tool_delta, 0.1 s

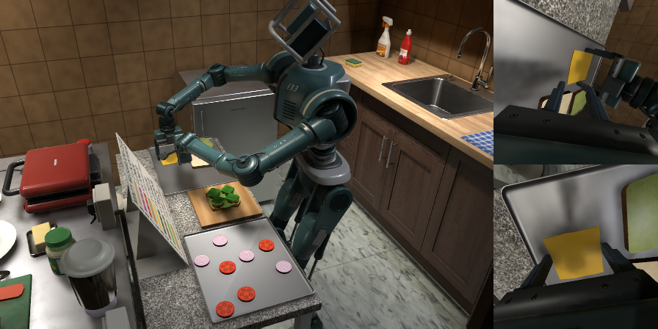R -329 899 1550, 0 100 0, 92 0 40, 93. L -275 842 1457, -29 64 71, -25 -77 59, 40. Base. Camera 915, 0 52 85, 100 0 0

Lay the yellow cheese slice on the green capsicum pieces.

R500500501500500500490 L505499514500501499500 B500500500
